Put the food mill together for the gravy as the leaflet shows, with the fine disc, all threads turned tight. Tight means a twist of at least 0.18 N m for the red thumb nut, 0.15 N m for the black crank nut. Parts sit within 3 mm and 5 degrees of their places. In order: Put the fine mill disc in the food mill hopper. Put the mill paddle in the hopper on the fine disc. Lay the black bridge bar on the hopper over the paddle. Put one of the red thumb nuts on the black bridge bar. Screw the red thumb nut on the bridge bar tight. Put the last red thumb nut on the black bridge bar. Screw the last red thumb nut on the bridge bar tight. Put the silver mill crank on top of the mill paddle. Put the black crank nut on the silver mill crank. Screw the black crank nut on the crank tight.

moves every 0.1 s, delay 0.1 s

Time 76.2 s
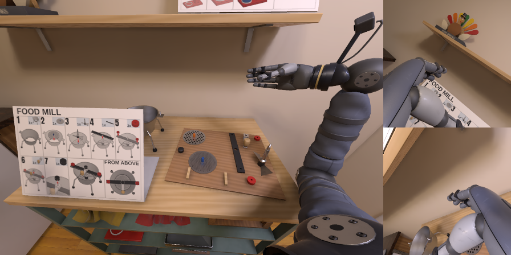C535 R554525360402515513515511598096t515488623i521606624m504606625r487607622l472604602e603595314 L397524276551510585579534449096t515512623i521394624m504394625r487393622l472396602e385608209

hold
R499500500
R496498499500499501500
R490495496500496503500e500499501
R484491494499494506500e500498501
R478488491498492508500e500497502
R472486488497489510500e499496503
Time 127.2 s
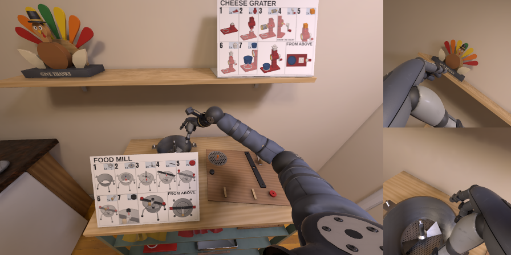C535 R494606387454588489471497596071t515488623i515606624m507543574r490541566l479539560e588590327 L397524276551510585579534449096t515512623i521394624m504394625r487393622l472396602e385608209

Re510474505
Re508473505
Re507475504
Re506476503
Re504476503
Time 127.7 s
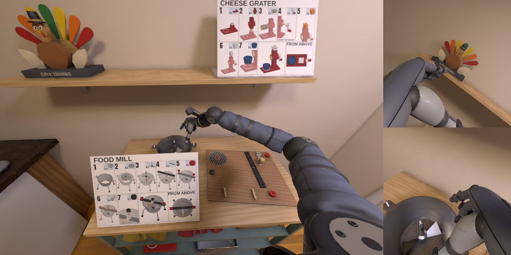C535 R494606387453588489471497596071t515488623i515606624m507543574r490541566l479539560e593576329 L397524276551510585579534449096t515512623i521394624m504394625r487393622l472396602e385608209

Re503475503
R500500500e501477503
Re501479502
hold
hold
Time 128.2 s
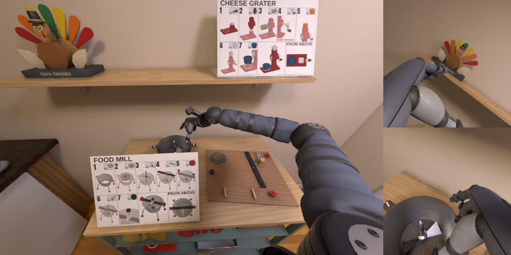C535 R494606387453588489471497596071t515488623i515606624m507543574r490541566l479539560e595563331 L397524276551510585579534449096t515512623i521394624m504394625r487393622l472396602e385608209

hold
hold
R502499501500504498500t500508501i500492502
R505498503501508496500t500511501i500488502
R512497509504514493500t500514501i500488501
R521498515508519491500t500511497i500488495e499493501
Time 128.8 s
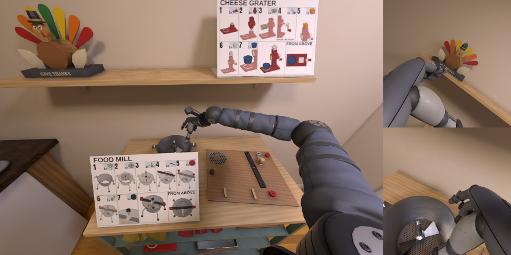C535 R495606388455589492477497597061t515495624i515599625m507543574r490541566l479539560e595562331 L397524276551510585579534449096t515512623i521394624m504394625r487393622l472396602e385607209

R528498519513521491500t500511490i500489489
R532499521516521492500t501513483i501487483
R535500522517521494500i501490487
R537501522517521495500t500507493i500498497
R540501519517522496500t499502499i499499500m500500499r500500499l500500499
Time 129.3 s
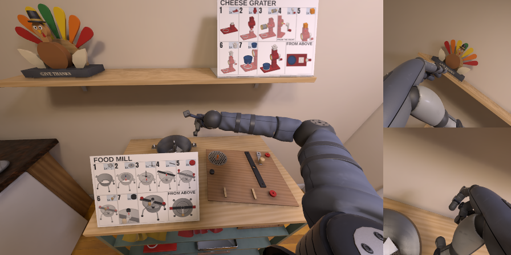C535 R511605399472592527512475596031t516515610i516578610m507543574r490541566l479539560e596562330 L397524276551510585579534449096t515512623i521394624m504394625r487393622l472396602e385607209

R544501517516523498500t500501498i500499498m500501500r500499500e505507496
R550501513513524501500t501502498e508506494
R555501508510525504500i501498498m500500501e511505492
R560502501506525506500t500502499e515503489
R561502494502525508500t500504499i501496499m500500498r500501498l500501499e519500486
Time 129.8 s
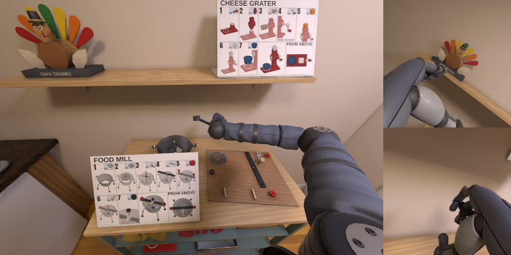C535 R537605408492581558550453573027t516518607i516576607m507544574r490540566l479539559e600566327 L397524276551510585579534449096t515512623i521394624m504394625r487393622l472396602e385608209

R560508486497525510500t500501500i500499500m499500500r500501500l500500501e519498485
R556514480492524510500t500503500i500497500m500500499r500500499l500500499
R551521474488522510500t500499501i499501501m500500501r500500501l500500501
R545527470485521510500t500499500
R540533468482519510500t500498500
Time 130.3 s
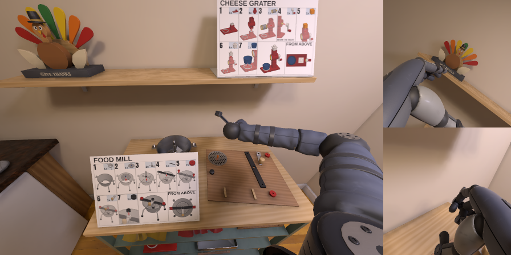C535 R568611400503585552583469545022t516521606i517573607m506544573r490540565l478539559e611565318 L397524276551510585579534449096t515512623i521394624m504394625r487393622l472396602e385608209

R535536467480518509500
R531539466479517507500
R527542466479516506500
R525547469481515505500
R522549474484514503500e498507501
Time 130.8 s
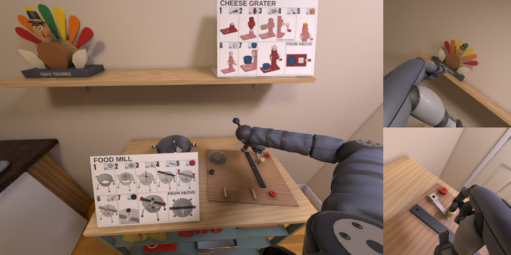C535 R587632380501598518598495520024t516519606i516574608m506544574r490540566l478539560e617566312 L397524276551510585579534449096t515512623i521394624m504394625r487393622l472396602e385608209

R517546483489511502500e494509505
R512540490493508500500e492510507
R507529495497505499500
R504517498499503500500
R502507499
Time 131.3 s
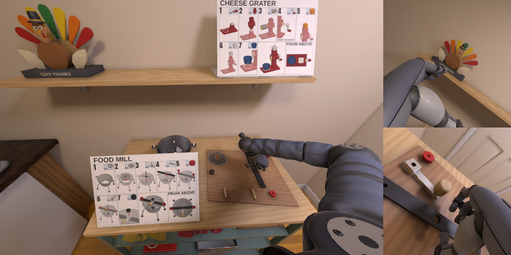C535 R595655371500600500600500502024t516519606i516574608m506544574r490540566l478539560e614571314 L397524276551510585579534449096t515512623i521394624m504394625r487393622l472396602e385608209

hold
hold
hold
R501505502500500499500
R502510503
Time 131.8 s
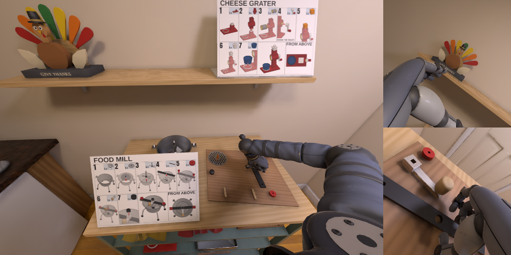C535 R596657371500600500600500501024t516519606i516574608m506544574r490540566l478539560e614572314 L397524276551510585579534449096t515512623i521394624m504394625r487393622l472396602e385608209

R501512501
R500509500t501504500i501496500
R500505500i501495500
hold
Rt500502500i500495500
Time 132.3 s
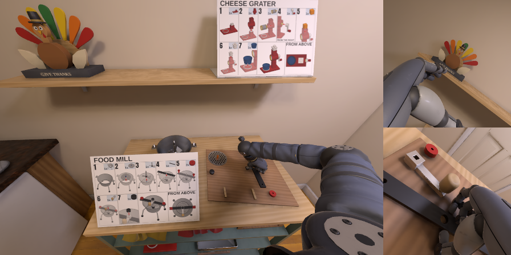C535 R596661372501600500600499501020t517522606i517571607m506544574r490540566l478539560e612574315 L397524276551510585579534449096t515512623i521394624m504394625r487393622l472396602e385608209

Rt500503500i500496500
Ri500496501
Rt500503500i500496501
R500502500t500503500i500496501
Rt500499500i500499500
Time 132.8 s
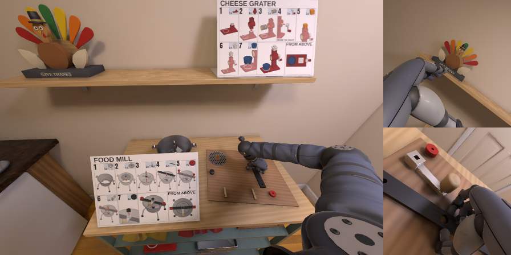C535 R596661372501600500600499501014t517525606i517565607m506544574r490540566l478539560e612574315 L397524276551510585579534449096t515512623i521394624m504394625r487393622l472396602e385608209

Rt500502499i500498499m500500499r500500499l501500499
Rt501505498i501496498m500500497r500500497l501500497
Ri501495498
R500501500t501505499i501494499m500500497r500500497
R500499500m500500497r500500497l501500498
R500496500m500500497l501501498
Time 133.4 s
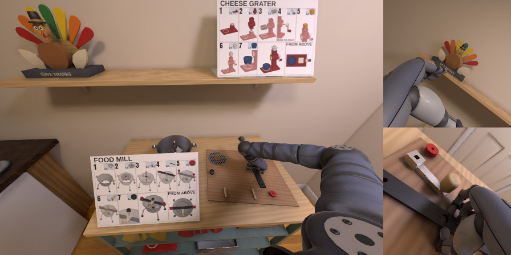C535 R596661371500600500600500501013t517527606i518566607m506544570r490540563l479539557e612574315 L397524276551510585579534449096t515512623i521394624m504394625r487393622l472396602e385608209

R500493500t500505498i501493498m500500497r500500497l500500498
R500489500m500500497r500500497l500500498
R499487500
R500487500m500500497r500501497l500501498
R500492500
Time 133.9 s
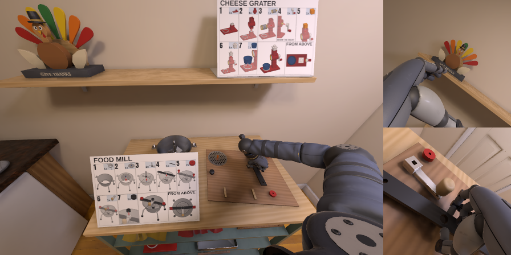C535 R596656371500600500600500501013t518527607i518565608m506544566r490540559l479540553e614572314 L397524276551510585579534449096t515512623i521394624m504394625r487393622l472396602e385608209

R500497500
Ri501493497m500501498r499501499l500501499
hold
R500498500
R499491501500497500500r500501499l500501499
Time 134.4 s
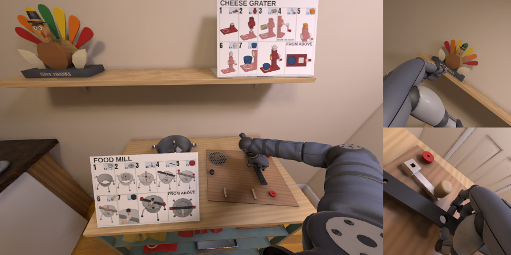C535 R596655371500600500600500501013t518527607i517565608m506545563r490542557l478541552e614571314 L397524276551510585579534449096t515512623i521394624m504394625r487393622l472396602e385608209

R496481504500494500500
R489468513500490500500
R482458522500486500500
R475455530500484500500
R469458534500484500500e485493517
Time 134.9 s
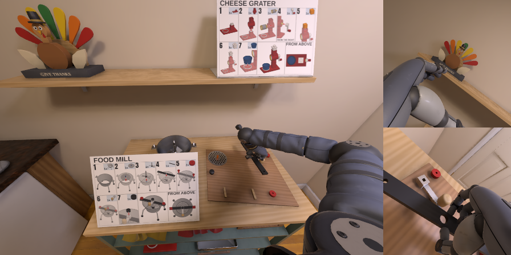C535 R590639378500600500598500518013t518527607i517565608m506545563r490542556l478542551e615568314 L397524276551510585579534449096t515512623i521394624m504394625r487393622l472396602e385608209

R465461537500484500500e480492521
R463464537500483500500e477493522
R459467534501482500500e476493521
R455470531501482500500
R450475527501481500500
